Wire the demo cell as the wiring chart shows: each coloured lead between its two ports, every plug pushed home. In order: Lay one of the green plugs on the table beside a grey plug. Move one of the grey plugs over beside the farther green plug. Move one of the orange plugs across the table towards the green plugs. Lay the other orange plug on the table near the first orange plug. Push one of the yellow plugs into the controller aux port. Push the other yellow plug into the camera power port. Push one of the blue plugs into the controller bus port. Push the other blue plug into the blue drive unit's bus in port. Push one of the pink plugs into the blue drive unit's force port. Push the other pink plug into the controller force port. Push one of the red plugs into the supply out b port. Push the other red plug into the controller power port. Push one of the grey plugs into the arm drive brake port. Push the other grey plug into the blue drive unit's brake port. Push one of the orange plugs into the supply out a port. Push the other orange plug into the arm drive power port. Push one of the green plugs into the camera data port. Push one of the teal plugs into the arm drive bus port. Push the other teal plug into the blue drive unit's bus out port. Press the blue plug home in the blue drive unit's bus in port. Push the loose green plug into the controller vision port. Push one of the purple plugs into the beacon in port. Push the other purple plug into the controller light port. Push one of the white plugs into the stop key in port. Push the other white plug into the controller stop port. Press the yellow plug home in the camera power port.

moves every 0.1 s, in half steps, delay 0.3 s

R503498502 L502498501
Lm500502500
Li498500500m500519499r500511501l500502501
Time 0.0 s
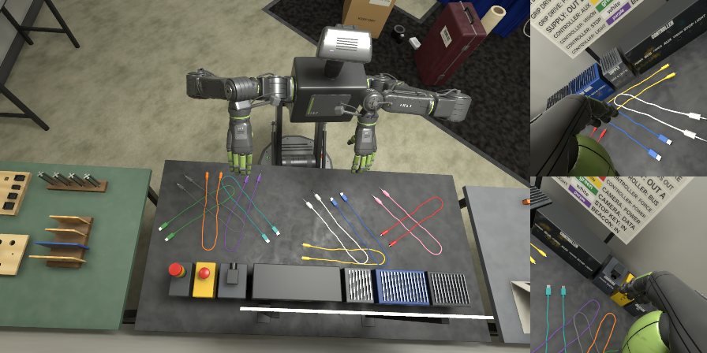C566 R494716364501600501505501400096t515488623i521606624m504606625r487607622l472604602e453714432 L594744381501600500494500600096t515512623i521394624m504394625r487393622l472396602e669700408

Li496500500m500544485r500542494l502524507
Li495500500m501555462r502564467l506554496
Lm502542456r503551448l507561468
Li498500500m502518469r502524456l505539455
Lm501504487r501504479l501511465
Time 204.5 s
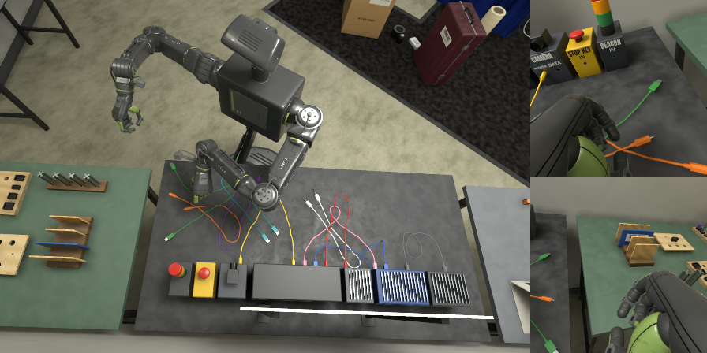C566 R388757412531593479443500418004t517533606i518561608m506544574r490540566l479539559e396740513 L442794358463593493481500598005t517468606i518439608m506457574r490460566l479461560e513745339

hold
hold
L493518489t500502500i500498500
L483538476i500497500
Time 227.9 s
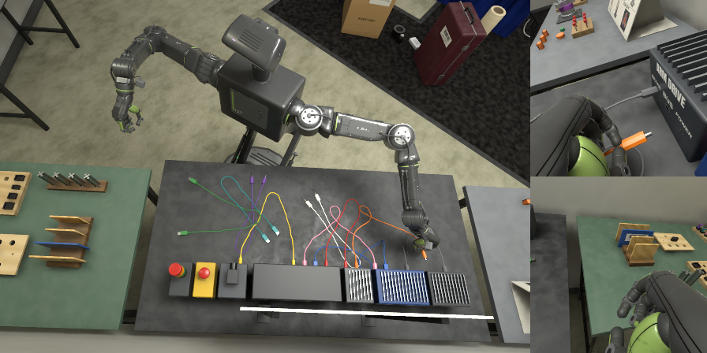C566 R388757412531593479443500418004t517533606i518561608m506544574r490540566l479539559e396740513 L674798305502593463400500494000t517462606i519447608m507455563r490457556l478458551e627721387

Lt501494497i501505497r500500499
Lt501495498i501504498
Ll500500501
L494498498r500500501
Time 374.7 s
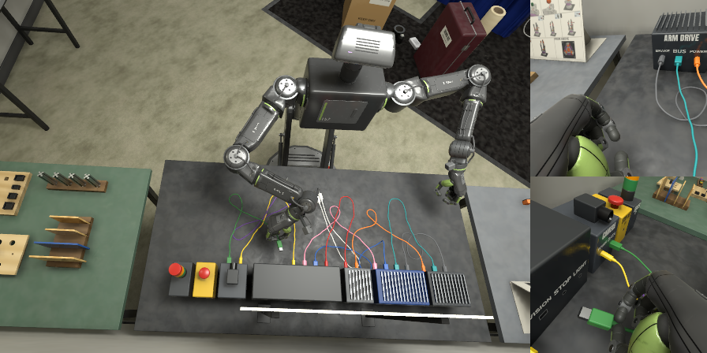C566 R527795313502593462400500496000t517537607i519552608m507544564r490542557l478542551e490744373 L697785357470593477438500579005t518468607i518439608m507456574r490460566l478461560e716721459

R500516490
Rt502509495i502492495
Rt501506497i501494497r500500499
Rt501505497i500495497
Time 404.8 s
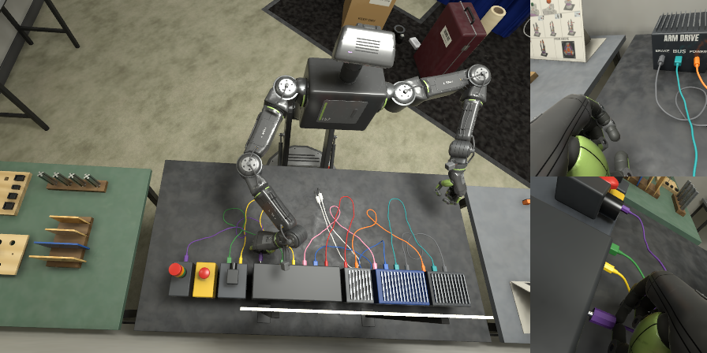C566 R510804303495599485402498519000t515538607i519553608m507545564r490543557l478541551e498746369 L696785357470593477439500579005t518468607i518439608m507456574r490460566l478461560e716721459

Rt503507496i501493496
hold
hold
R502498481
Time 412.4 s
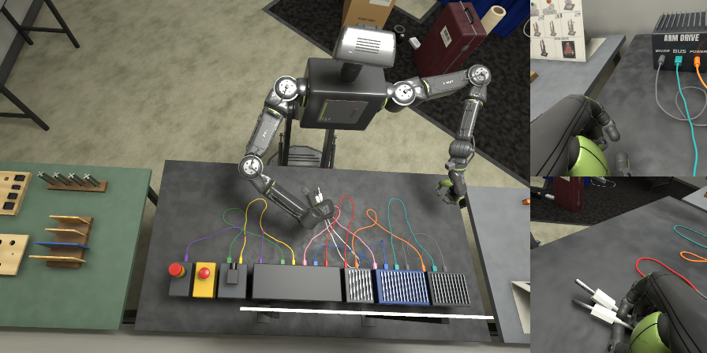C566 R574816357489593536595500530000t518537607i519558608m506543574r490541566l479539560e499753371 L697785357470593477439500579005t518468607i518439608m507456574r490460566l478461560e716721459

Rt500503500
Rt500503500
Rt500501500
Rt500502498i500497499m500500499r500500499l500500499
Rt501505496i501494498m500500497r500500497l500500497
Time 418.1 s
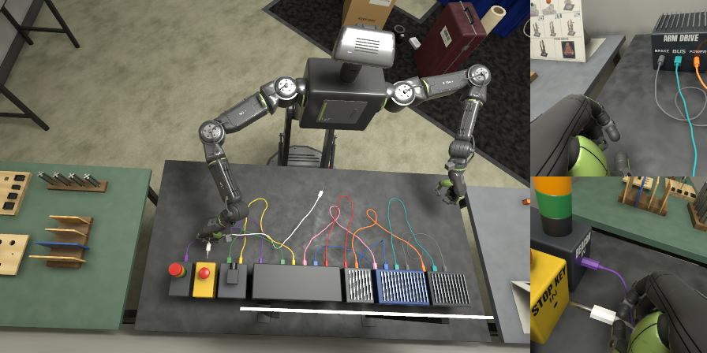C566 R459802312496593463401500511000t518541606i519558608m506545563r490543556l478542551e464739397 L696785357470593477439500579005t518468607i518439608m507456574r490460566l478461560e716721459

hold
hold
R501510493500498500500
R501520483497496500500
R500516480
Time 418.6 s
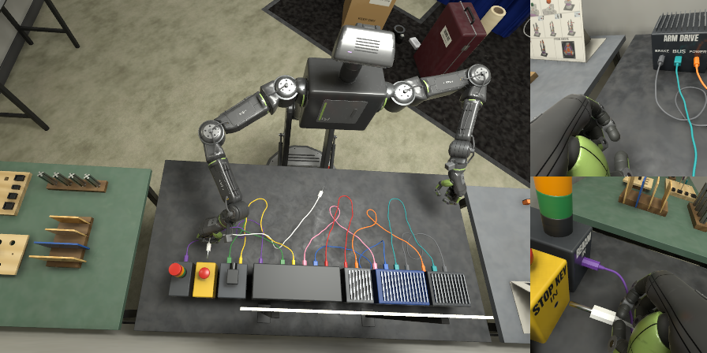C566 R460802312496593463401500511000t518541606i519558608m506545563r490543556l478542551e464739397 L696785357470593477439500579005t518468607i518439608m507456574r490460566l478461560e716721459

R499504484
R499498484
R499496484500500500500
R499496489
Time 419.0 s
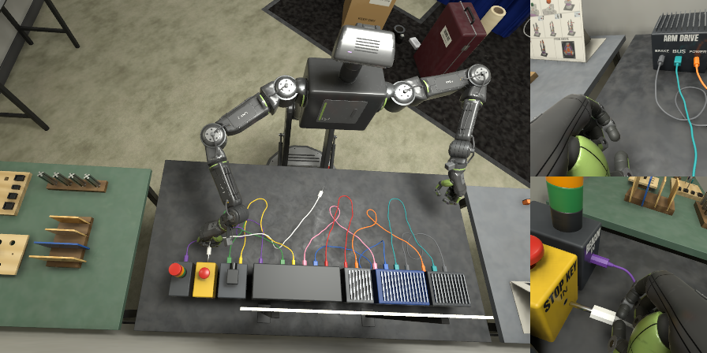C566 R460805308497592462400500509000t518541606i519558608m506545563r490543556l478542551e465740395 L696785357470593477439500579005t518468607i518439608m507456574r490460566l478461560e716721459

hold
R499498502
hold
hold
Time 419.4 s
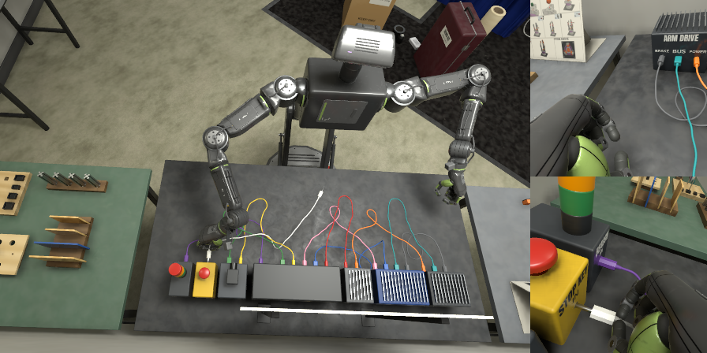C566 R460805305497593462400500509000t518541606i519558608m506545563r490543556l478542551e467741392 L696785357470593477439500579005t518468607i518439608m507456574r490460566l478461560e716721459

hold
R499498492500506500500
R501498483500512500500t500503499i500497499m500499501r500500501l500500501
R504498478500514500500m500499502
R504496478500514500500
R504496475500510500500t502504498i501495498
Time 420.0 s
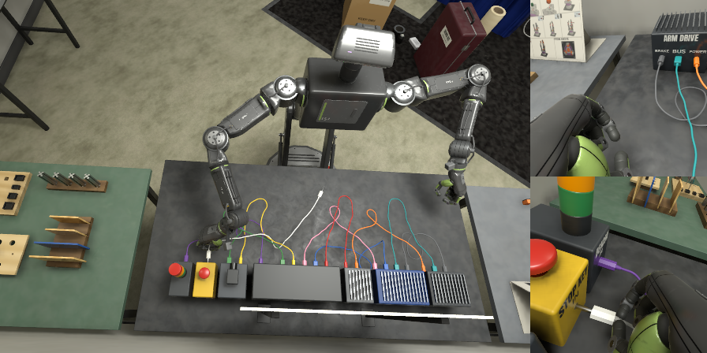C566 R459805305496593462401500511000t517541606i519558608m506545563r490543556l478542551e468741391 L696785357470593477439500579005t518468607i518439608m507456574r490460566l478461560e716721459

R503498480m500501499r500500499
R503498480498500499500t503505497i501494497l500500499
R502498481498500499500
R502498484i501493497m500500499
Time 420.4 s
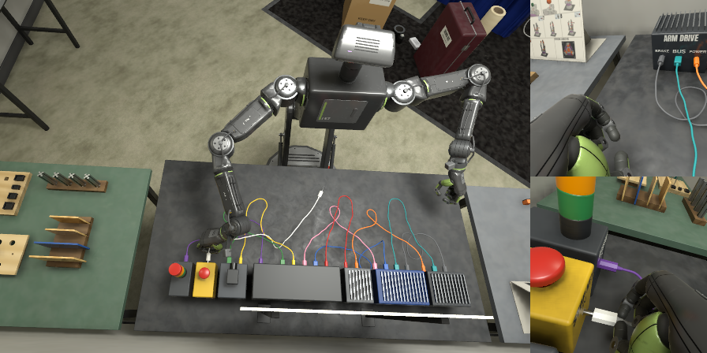C566 R460805302492593464402499521000t515542606i518558608m506544565r490543557l478542552e473742386 L696785357470593477439500579005t518468607i518439608m507456574r490460566l478461560e716721458

hold
hold
hold
R504498488
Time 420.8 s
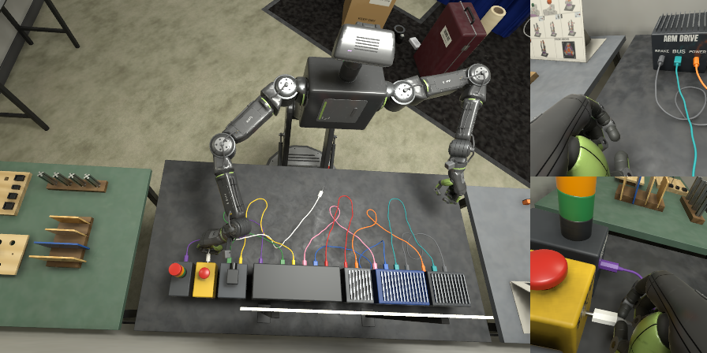C566 R460805301492593463402500522000t516542605i518558608m506545564r490543556l478542551e474742385 L696785358470593477439500579005t518468607i518439608m507456574r490460566l478461560e716721459

R505498484
R505498484
hold
hold
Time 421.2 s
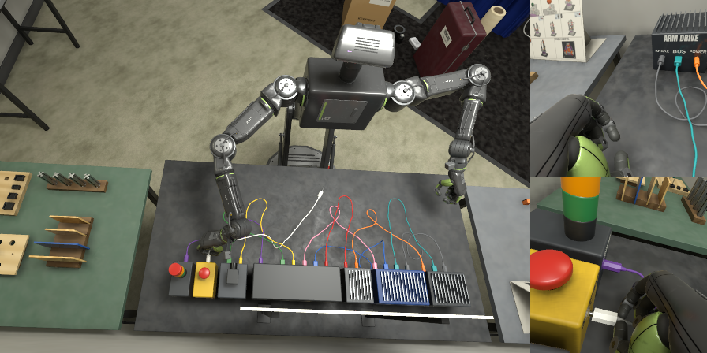C566 R460805301491593464402500522000t516542605i518558608m506545563r490543556l478542551e474743385 L696785357470593477439500579005t518468607i518439608m507456574r490460566l478461560e716721459

hold
R504498482
R506498476
R506498479
hold
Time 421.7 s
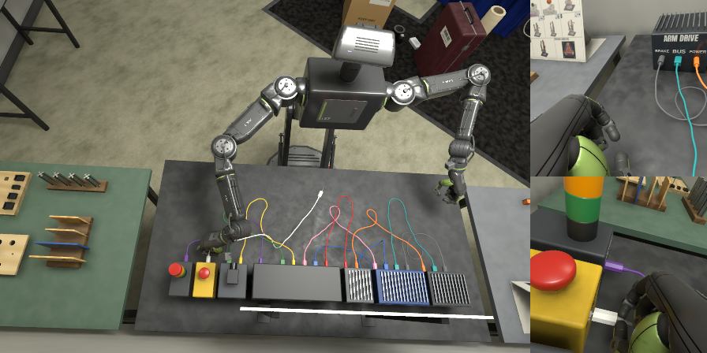C566 R460805300491593463402500522000t516542605i518558608m506545563r490543556l478542551e475743384 L696785357470593477439500579005t518468607i518439608m507456574r490460566l478461560e716721459

hold
R501498493i501494497
R499498504t503502499i501496498m500499502r500500502l501500501e487490510
R499498507t502496500i500500499m500500506r500497503l500499503
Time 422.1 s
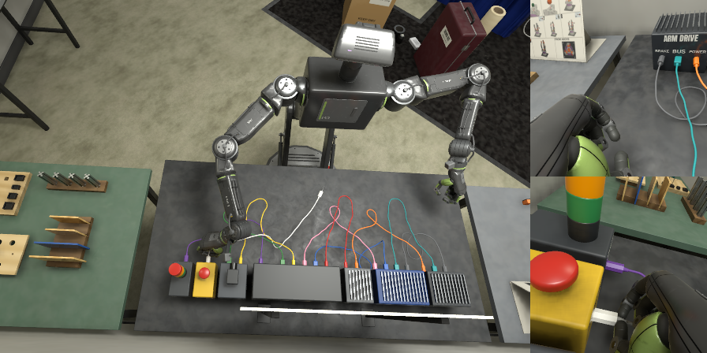C566 R460805299491593464403500523000t516542605i518558607m506545563r490543556l478542551e476743383 L696785358470593477439500579005t518468607i518439608m507456574r490460566l478461560e716721459

R499496507t501492501i499503500m500499510r500499505l501498507
R502482514t501491501m500499509r500499504l500498504
R503466522500498500500t501492502i500502501r500500503
R508458532500490500500t500497501r500500502l500500502
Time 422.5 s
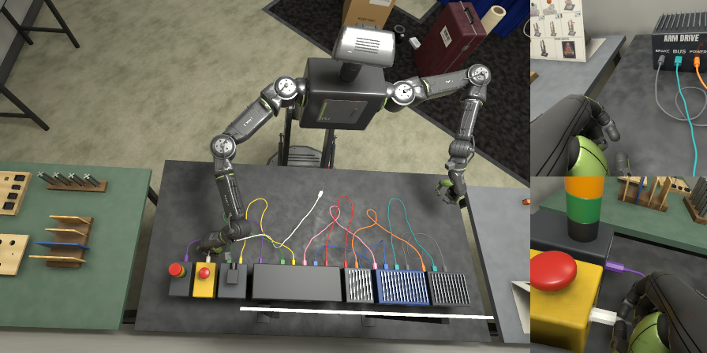C566 R460805300492593463402500521000t517541605i518558607m506544565r490542558l478541552e474742385 L696785357470593477438500579005t518468607i518439608m507456574r490460566l478461560e716721459

R519456538500480500500r500500502
R535458543500466500500t500501500r500500502
R549464548500452500500r500500502l501500501
R567472554500440500500r500500502l501500501
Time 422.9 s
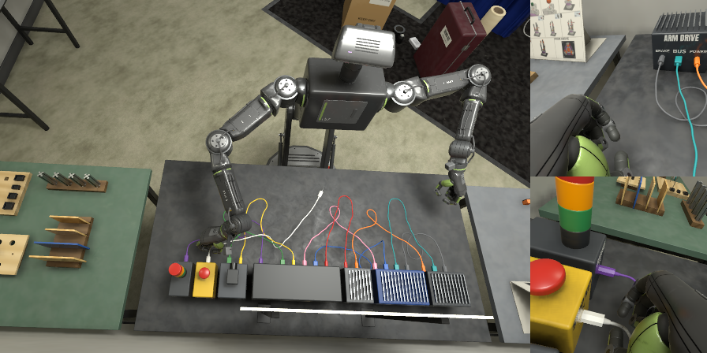C566 R461799304493593463402500518005t518532607i518562608m506543574r490541562l478539557e470739389 L696785357470593477438500579005t518468607i518439608m507456574r490460566l478461560e716721459

R583478557500432500500
R592488554500428500500e469482562
R596496552500428500500
R600500550500426500500
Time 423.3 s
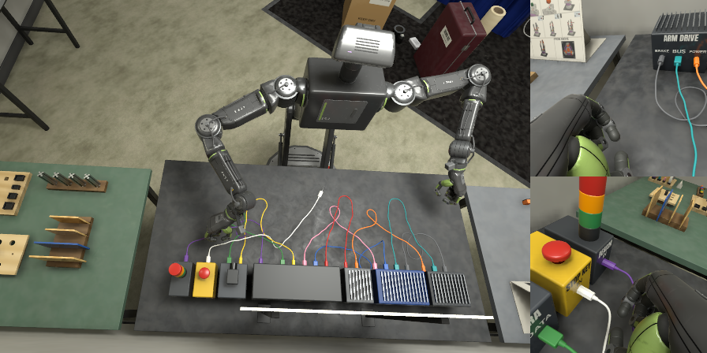C566 R472792314506593463401500485004t518533607i518562608m506543574r490541565l479539559e460735403 L696785357470593477439500579005t518468607i518439608m507456574r490460566l478461560e716721459

R600502550500426500500
R599502549500426500500
R600502547500426500500
R600504547500426500500
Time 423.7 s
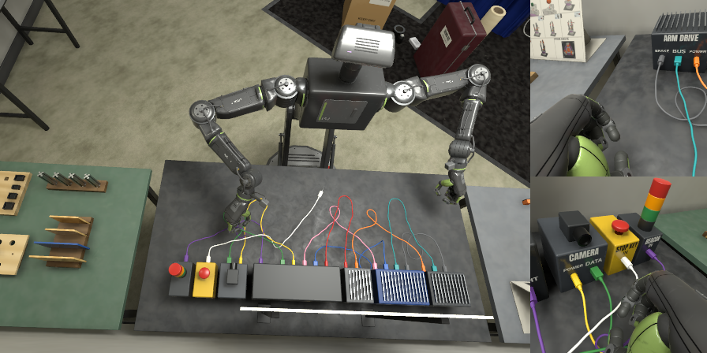C566 R493790325524593471423499436004t518533607i518562608m506543574r490541566l479539559e455733415 L696785357470593477439500579005t518468607i518439608m507456574r490460566l478461560e716721459

R602504549501426498500
R600502547501426498500e504494482
R601502546498426499500
R601502546498426499500
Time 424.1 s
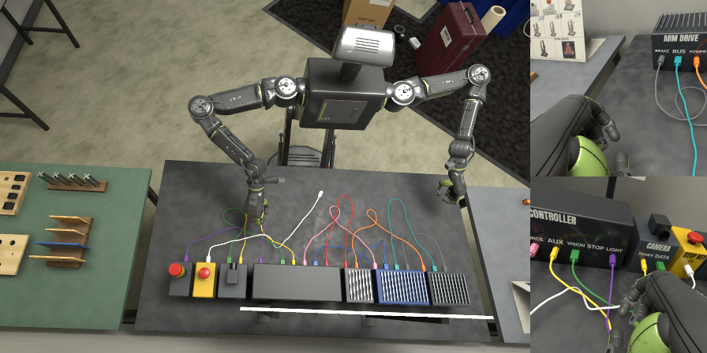C566 R516791336535593488468499405004t518533607i518562608m506543574r490541566l479539559e453732419 L696785357470593477439500579005t518468607i518439608m507456574r490460566l478461560e716721459

R602504549500426500500
R600506545500428500500
R598512543500428500500
R589520542500434500500
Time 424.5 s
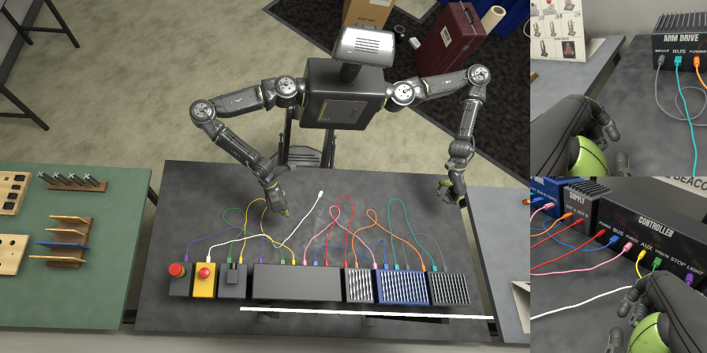C566 R538792347536593508523500403004t518533607i518562608m506543574r490541566l479539559e455732413 L696785357470593477439500579005t518468607i518439608m507456574r490460566l478461560e716722459

R580526537500440500500
R561534529500450500500e548520438
R542538520498460499500e541520454
R523548513498476499500e529524472
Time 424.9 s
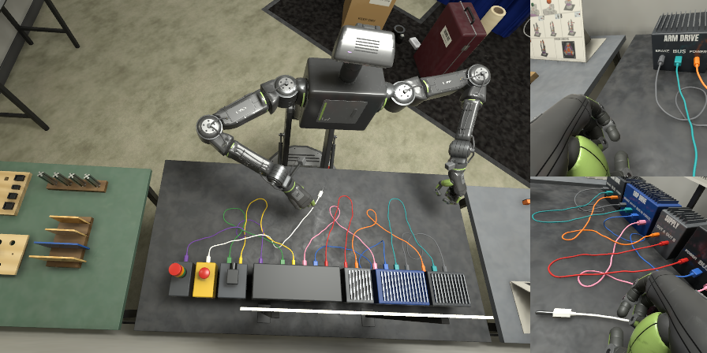C566 R557794356528593524565500424004t518533607i518562608m506543574r490541566l479539559e463734397 L696785357470593477439500579005t518468607i518439608m507456574r490460566l478461560e716722459

R511552506501490498500
R503532502
R499510502
hold
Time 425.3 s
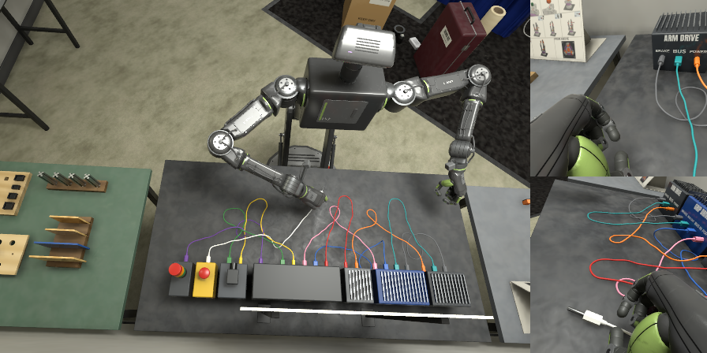C566 R569802362518593532587500450004t518533607i518562608m506543574r490541566l479539559e472739386 L697785357470593477439500579005t518468607i518439608m507456574r490460566l478461560e716721459

hold
hold
hold
R497498500
hold
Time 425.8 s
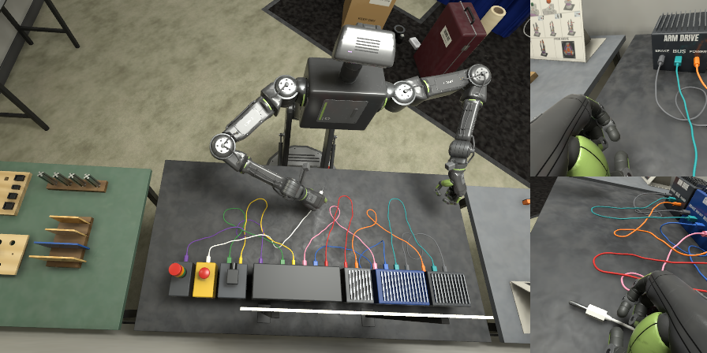C566 R569808363518593533588500452004t518533607i518562608m506543574r490541566l479539559e473741386 L696785357470593477439500579005t518468607i518439608m507456574r490460566l478461560e716721459

R497498500
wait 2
R515514507
R530530511
R524536508500502500500
R509534505
R499520502
hold
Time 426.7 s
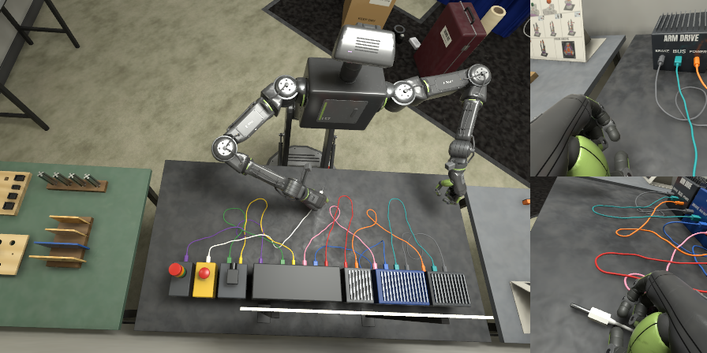C566 R573811364518593533588500452004t518533607i518562608m506543574r490541566l479539559e476743384 L696785357470593477439500579005t518468607i518439608m507456574r490460566l478461560e716721459

R497498500
hold
Rt500504500i500495500
hold
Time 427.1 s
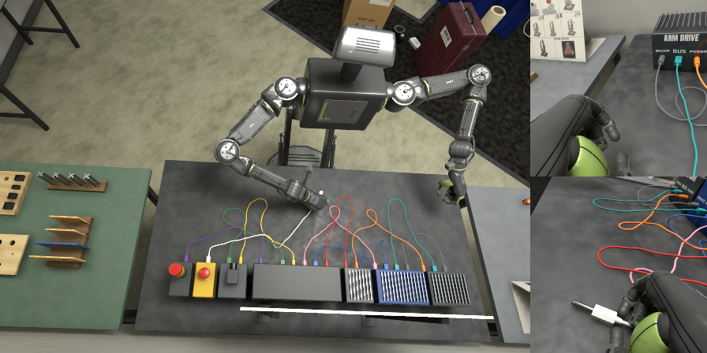C566 R574816364518593533587500451004t518533607i518562608m506543574r490541566l479539559e477746383 L696785357470593477439500579005t518468607i518439608m507456574r490460566l478461560e716721459

Rt500504500i501494500
Ri501494500
Rt500497500i501494500
Rt500499498i500497498
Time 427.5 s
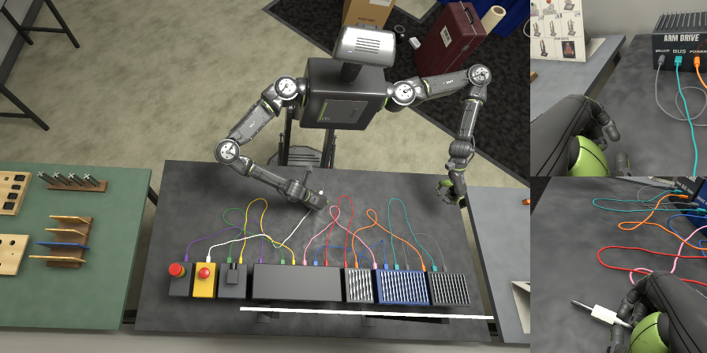C566 R574816364518593533587500451000t518536607i518558608m506543574r490541566l479539559e477746383 L697785357470593477439500579005t518468607i518439608m507456574r490460566l478461560e716721459

Rt500505497i501494496m500500498r500500498l500500499
Rt501510495i502492494m500500497r500500497l500500497
Rt501510496i502491495m500500497
R499490502m500500497r500500497
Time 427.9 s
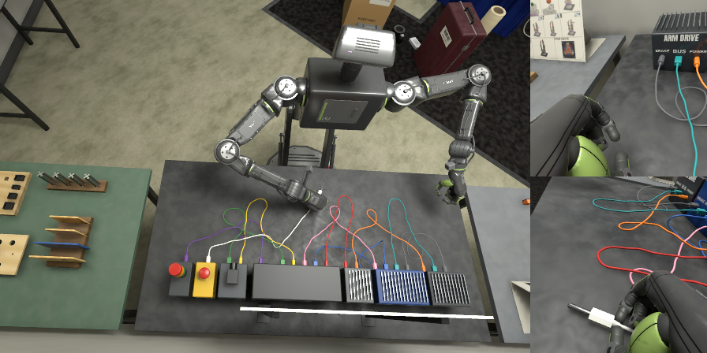C566 R574816364518593533587500451000t518534606i519553608m506543574r490541566l479539559e477746383 L696785357470593477439500579005t518468607i518439608m507456574r490460566l478461560e716721459

R499480502t501509496m500500497r500500497l501501498
R497464500m500500497l501501498
R493448499500504500500t502510495m500500497r500500497l501501498
R482432496500516500500m500500497l500500498e473458515
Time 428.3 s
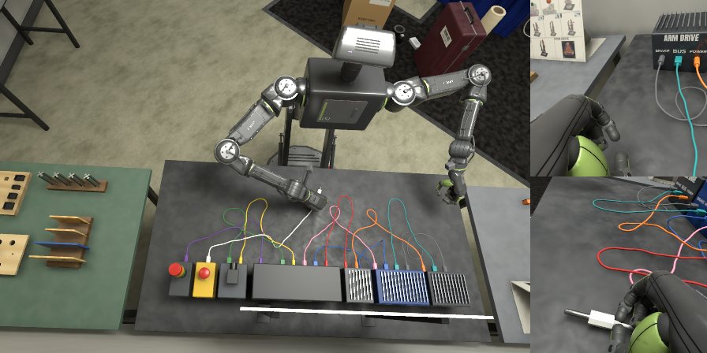C566 R574815364518593533587500451000t517537606i519552608m506543570r490541562l479540556e477745383 L696785357470593477439500579005t518468607i518439608m507456574r490460566l478461560e716721459

R468426493500528500500i502491495m500500497r499501497l500500498
R445432485500538500500
R426444475500544500500m500501497l500501498
R411464468501550498500
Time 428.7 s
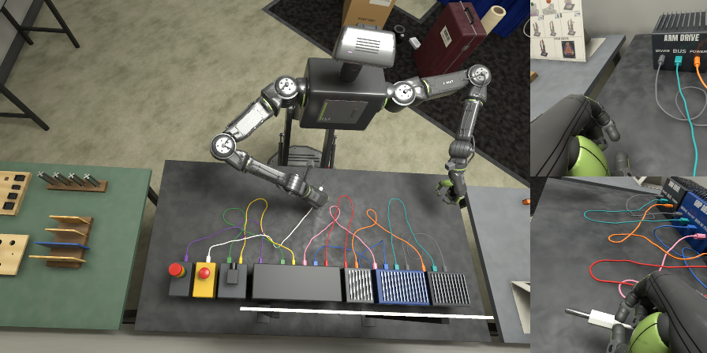C566 R572803363521593531583500444000t517537606i519552608m506543566r491541559l479540554e474740385 L697785357470593477439500579005t518468607i518439608m507456574r490460566l478461560e716721459

R406486465501554498500r500501499
R409496460500560500500
R416498458502562501500
R427498454502564501500
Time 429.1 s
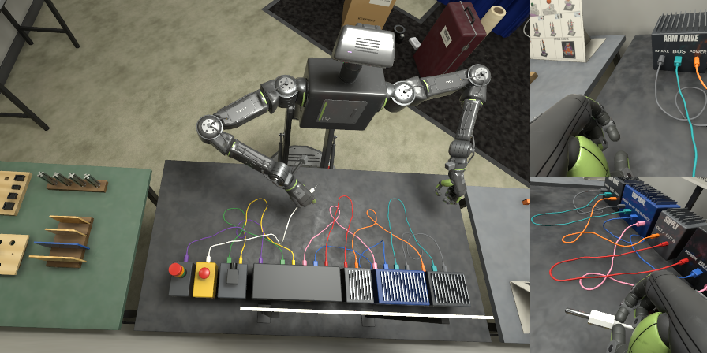C566 R556793357531593522559500419000t517537606i519552608m507544563r490542557l478541552e462733399 L696785357470593477439500579005t518468607i518439608m507456574r490460566l478461560e716721459

R437500451500566500500
R447498448500568500500e504504495
R456498446501568498500e511506476
R465498445500570500500e516510459
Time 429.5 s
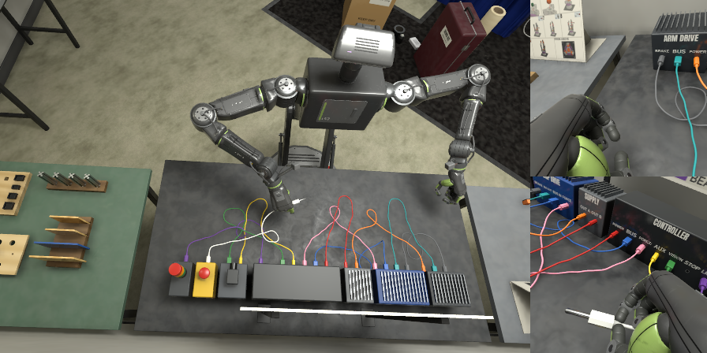C566 R538793347537593506515500401000t517537606i519552608m507544563r490542557l478541551e456733411 L696785357470593477439500579005t518468607i518439608m507456574r490460566l478461560e716721459

R471500447500572500500e529516444
R478500450500572500500e536518434
R483504454502572501500e545520426
R486506456503572500500e556522422
